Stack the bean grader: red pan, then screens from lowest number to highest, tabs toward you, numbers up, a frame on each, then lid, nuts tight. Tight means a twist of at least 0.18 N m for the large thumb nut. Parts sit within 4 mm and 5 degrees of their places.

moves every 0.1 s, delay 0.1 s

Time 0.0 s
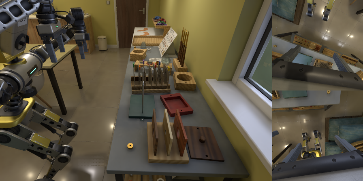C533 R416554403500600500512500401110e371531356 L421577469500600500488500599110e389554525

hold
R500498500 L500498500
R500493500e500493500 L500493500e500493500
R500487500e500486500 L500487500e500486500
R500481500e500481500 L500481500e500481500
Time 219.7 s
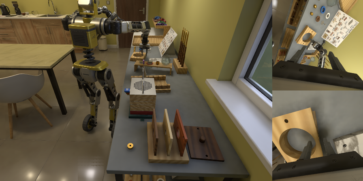C533 R525651668500600500598500479038e520562604 L457574700572569492568432528075e355548671

R500505500
hold
hold
R501500500500499499462
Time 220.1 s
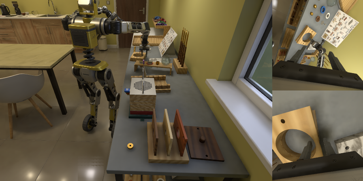C533 R525654668500600500598500478038e520564605 L457574700572569492568432528075e355548671

hold
R500500501500500500500
hold
R500500500
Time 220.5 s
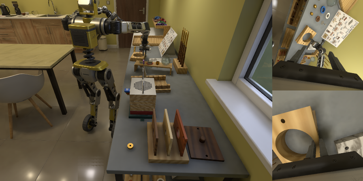C533 R525654668500600500598500479013e520564605 L457574700572569492568432528075e355548671

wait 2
R500491500
R499482500
R499475501
R500476499
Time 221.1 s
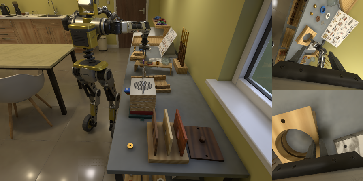C533 R525651668501600500598499479013e521562604 L457574700572569492568432528075e355548671

R500484500
hold
hold
hold
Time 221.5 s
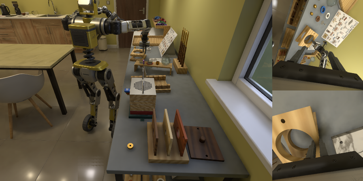C533 R525644668501600500598499479013e522558603 L457574700572569492568432528075e355548671

R497486501500507501500
R494474502500514501500
R491467503500516501500e501480498
R490468503500517501500
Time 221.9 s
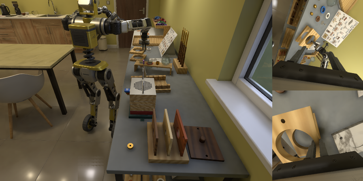C533 R524637668500600500594500466013e523555602 L457574700572569492568432528075e355548671

R489468504500517500500
R487469504500517500500
R485469505500517501500
R485469505500517501500
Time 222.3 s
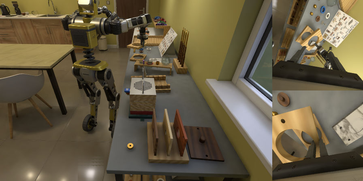C533 R519623670501600500582499443013e522547602 L457574700572569492568432528075e355548671

R485470505500517501500
R485471505501517500500
R484471505501517500500
R484470505500517501500e492481504
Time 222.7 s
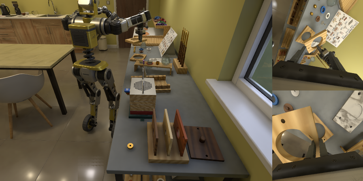C533 R512611672501600500564499423013e521541602 L457574700572569492568432528075e355548671

R484470505500517501500e491481505
R485470505500517500500e492485503
R485470506501517500500
R485471506501517501500
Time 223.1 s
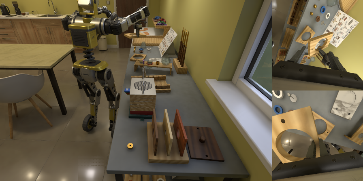C533 R505598674500600499542499409013e517534604 L457574700572569492568432528075e355548671

R483474506500517501500
R483478506500515500500
R490487504501509500500
hold
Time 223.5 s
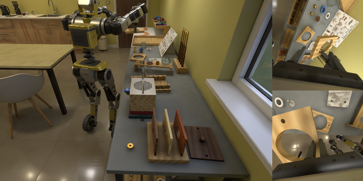C533 R498588677500600499520499402013e513529607 L457574700572569492568432528075e355548671

hold
R500500500
hold
B500500497
B500500491
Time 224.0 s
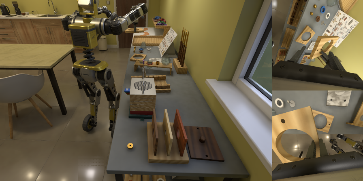C533 R498588677500600500519500402013e513528607 L457574700572569492568432528075e355548671

B500500485
B500500479
B500500474
L501500499 B500500468
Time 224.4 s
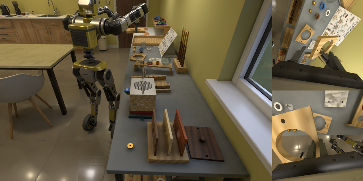C533 R503588673500600500515500401013e514528602 L463574698572569489569432525075e359548673

R501499499501501500500 B500500462
B500500456
B500500451
B500500446
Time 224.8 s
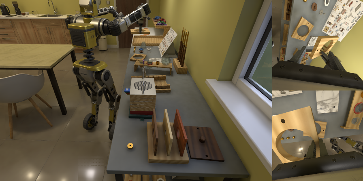C533 R514588661500600500503500400013e518528589 L477574690570569481571432517075e372548677

B500500442
B500500438
B500500434
B500500430
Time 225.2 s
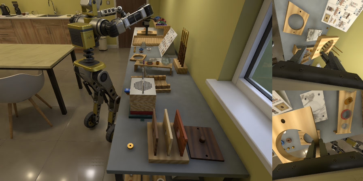C533 R529588641500600500485500401013e520528569 L498574676566569469573432505075e392548681

R500499499 L501499499 B500500426
B500500423
B500500421
R500499500 B500500419
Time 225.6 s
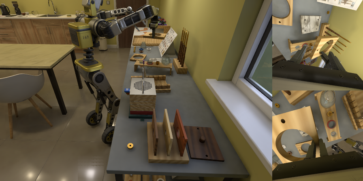C533 R543588611500600500464500407013e518528543 L520574652557569455572432488075e417548681

B500500417
B500500416
B500500415
B500500414
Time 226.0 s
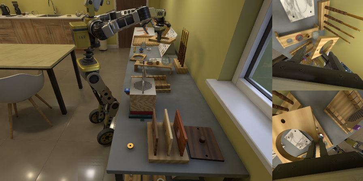C533 R550588575500600500442500419013e509528516 L538574621544569442567432471075e446548674

B500500414
B500500415
B500500417
B500500418
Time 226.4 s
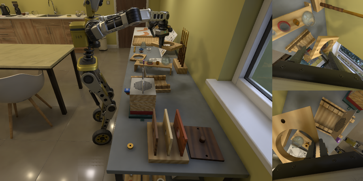C533 R547588538500600500423500436013e492528490 L548574585528569433557432454075e472548660

B500500419
B500500421
B500500424
B500500427
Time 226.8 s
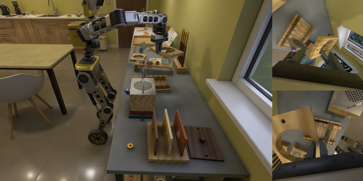C533 R536588504500600500410500457013e471528471 L548574549510569428544432442075e493548640

L500500501 B500500430
B500500434
B500500439
R501499501 B500500443
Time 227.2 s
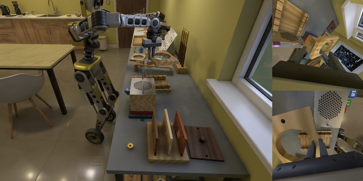C533 R519588477500600500403500477013e450528459 L541574519495569427531432434075e507548620

B500500447
B500500452
L500500501 B500500458
B500500463
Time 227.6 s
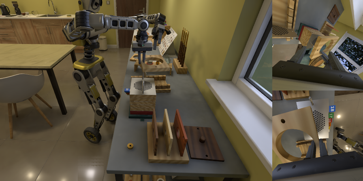C533 R504588460500600500400500493013e432528454 L532574498483569429520432429075e514548603

B500500469
B500500474
R501499501 B500500480
B500500487
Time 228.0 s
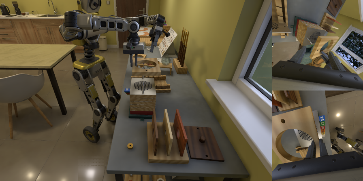C533 R493588451500600500400500503013e421528452 L524574486476569431513432428075e517548592

R501499501 L501500502 B500500493
hold
hold
hold
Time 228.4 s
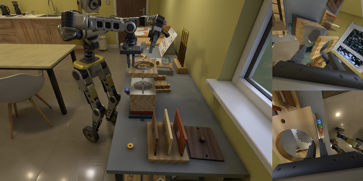C533 R490588449500600500400500506013e418528451 L522574483475569432511432428075e518548589

hold
R501508502
R502517503500499500500
R502518502
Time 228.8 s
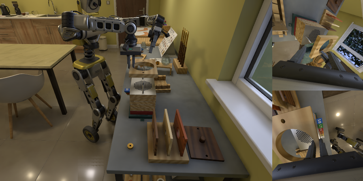C533 R490590449500600500400500506013e418529451 L522574483475569432511432428075e518548590

R502513501
R500506500499500499500
R500501500
R500499500500500499500
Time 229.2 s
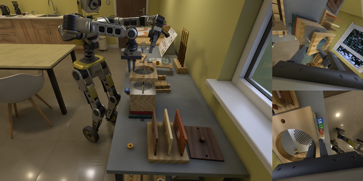C533 R491595449500600500400500505013e419531451 L522574483475569432511432428075e518548590

hold
hold
R501501501
R501502501
R500503501
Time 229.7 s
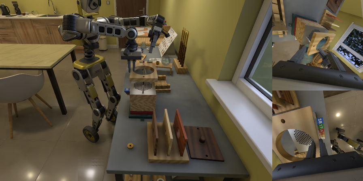C533 R491596450500600500400500505013e419531451 L522574483475569432511432428075e518548590

R500503500
R500504500
R500504500
R500504501
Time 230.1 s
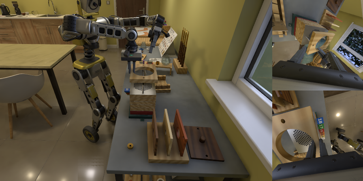C533 R491598450500600500400500505013e420532451 L522574483475569432511432428075e518548590

R500504500
hold
hold
R500499500
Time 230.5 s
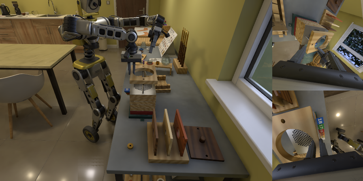C533 R491599450500600500400500505013e420533450 L522574483475569432511432428075e518548590

hold
R500502500
R500516500
R500532500
R500535500
R501528500
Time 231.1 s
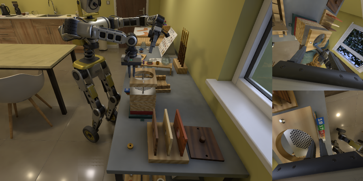C533 R491606450500600500400500505013e420536450 L522574483475569432511432428075e518548590

R501519500
R500513500500500499516
R500506500
hold
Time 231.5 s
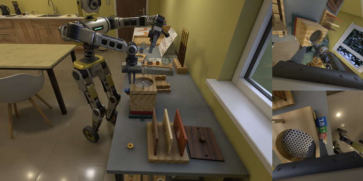C533 R491616450500600500400500505024e422541449 L522574483475569432511432428075e518548590

hold
hold
hold
R500482500e499488502 L504494506
R501465501500499500517 L509487513
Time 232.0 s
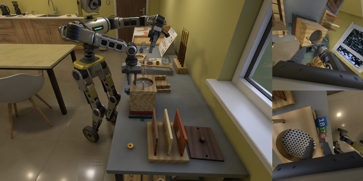C533 R491616450500600500400500505029e421541449 L522574483475569432511432427075e518548590

R503460506500493497500 L511483518
R503465510500486494500 L512483519
R505471518500483492500 L512482519
R507477527499482492500 L513480519
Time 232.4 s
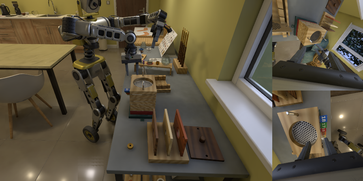C533 R492600453507600500401507491046e418534449 L528567491475568432511432428075e519546594

R509484533498482492500 L514480521
R510490536498483492500 L514481521
R510495537498483491500e502493504 L514480520
R509498538497483491500 L514480519
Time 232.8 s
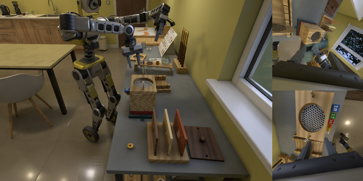C533 R496593467519598501408518465046e416530450 L534558500475568432511432428075e519543599

R509499537496483492500 L514481520
R510499538496484492500 L514480520
R510499538496484492500 L513482519
R510499538495483491500 L512483518
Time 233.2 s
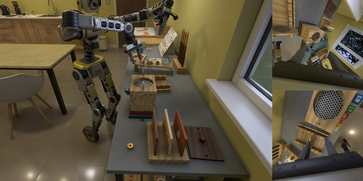C533 R501593484531595501423526442046e419528452 L540549508475568432511432428075e518540602

R510499538495483491500 L510485516
R510499538494484492500 L509487513
R510499538493485492500e516492515 L508489511
R510499538493485491500e516491517 L506492509
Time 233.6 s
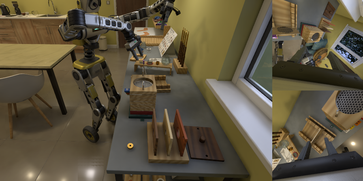C533 R505592500542591501443528423046e425527456 L544543515475568432511432428075e518537604

R510499537493485491500 L503495505
R509500537492485491500
R509500537492485491500
R509500537491485491500
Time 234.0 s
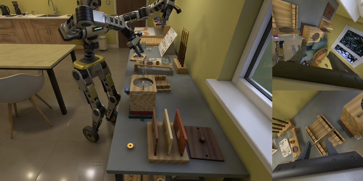C533 R510592516554584502466524409046e432524464 L545541517475568432511432428075e517535604

R509503536490486491500
R509507536490486491500
R509515532490486491500
R507521527490487491500
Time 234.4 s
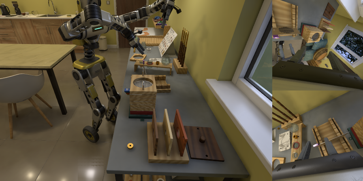C533 R514594532564577503489512401046e441523474 L545541517475569432511432428075e517535604

R504527517491490493500
R502527508493492495500
R501518503496495497500e506509505
Re502501503
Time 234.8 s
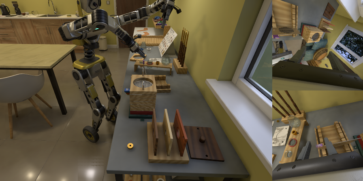C533 R516606539570571503504500400046e448529481 L545541517475569432511432428075e517535604

hold
hold
R499512500500501499500
R499524501
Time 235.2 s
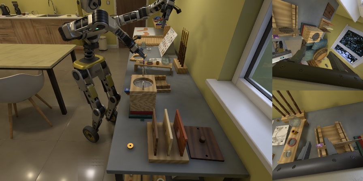C533 R516606539571570503505500400046e448530482 L545541517475569432511432428075e517535604

R499525502501500499500
R500519500
R500514500
R500511500
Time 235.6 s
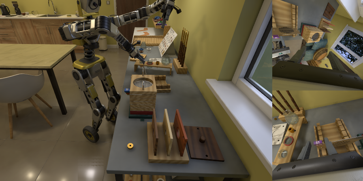C533 R515616539572570503504501400046e451537482 L545541517475569432511432428075e517535604

hold
hold
R500500500
R500500500500500500460
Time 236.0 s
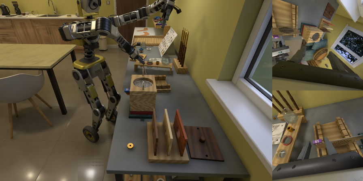C533 R515618539572570503504501400046e451539483 L545541517475569432511432428075e517535604

R500500500500500500460
R500500500500500500469
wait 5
R501496500
R503493500
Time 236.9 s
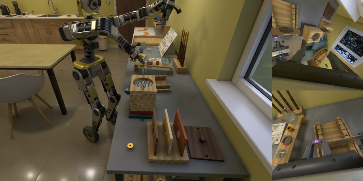C533 R515618539572570503504501400026e451540483 L545541517475569432511432428075e517535604

R503488500
R502484500
R501480500
R501476499
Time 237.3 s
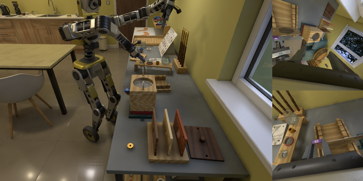C533 R516614539571570503504501400026e451536483 L545541517475569432511432428075e517535604

R499472499
R497471500
R497481500
R499493500
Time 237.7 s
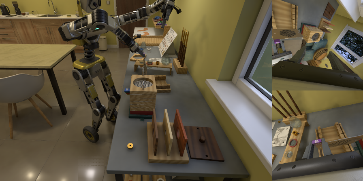C533 R516602539572570503504501400026e447528481 L545541517475569432511432428075e517535604

hold
R500500500499500500500
hold
hold
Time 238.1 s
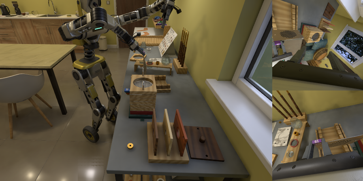C533 R515601539572570503504501400026e447527481 L545541517475569432511432428075e517535604

R501486500505506500500
R501473499511512500500
R500467499513514501500e490487494
R499468498513513501500e490487494
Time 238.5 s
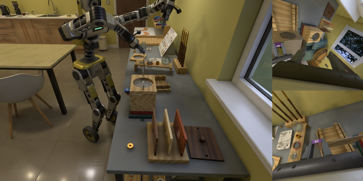C533 R516595539572570502495508400026e445525480 L545541517475569432511432428075e517535604

R499468496513513500500e490489492
R498469493513514500500e489491490
R497471489513514500500e487492488
R496473485513513500500
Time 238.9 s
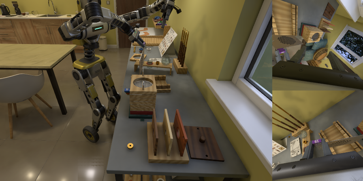C533 R515581537571570502475528407026e441520477 L545541517475569432511432428075e517535604

R495477480513513501500
R494482475513514501500
R493487472513514500500
R493492471513514500500
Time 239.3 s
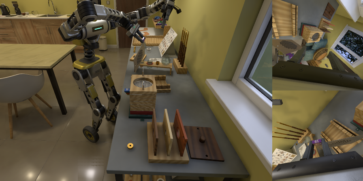C533 R513571529571570501457545422026e434519469 L545541517475569432511432428075e517535604

R493496470513513500500
R492498469513513501500
R492499469513514501500
R492500469513514501500e479507481
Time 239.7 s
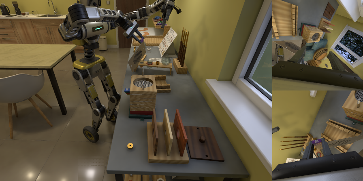C533 R509569516571570501443559443026e425522459 L545541517475568432511432428075e517535604

R492500469513514500500e477507482
R491500469513514500500
R491500469513514501500
R492500469513514501500
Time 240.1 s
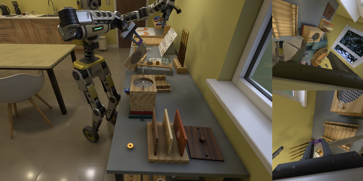C533 R505569502571570500433568469026e415526451 L545542517475569432511432428075e517535604

R492500470513514500500
R492499470513513500500
R492499470513513500500
R493500469513514500500
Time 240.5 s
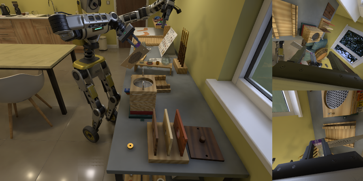C533 R502569489571570499430571497026e405531445 L545541517475569432511432428075e517535604

R493500469513514500500e478508492
R492500469514514500500e478506494
R492499470514514500500
R492499470513514500500
